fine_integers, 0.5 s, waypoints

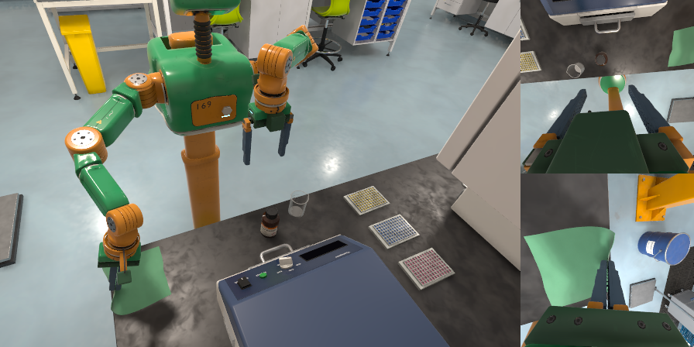R 434 -354 25, 2 -31 -95, -14 -94 31, 2. L 378 42 272, 0 0 -100, 0 -100 0, 80. Camera 846 -217 735, -63 34 -70, 41 91 7
43449,-35370,2467,28179,-1945,662,172,37755,4225,27191,-31405,-48,46,8000

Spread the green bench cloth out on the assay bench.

43470,-35118,2692,28537,-1922,751,0,37782,4169,27173,-31400,-46,57,8000
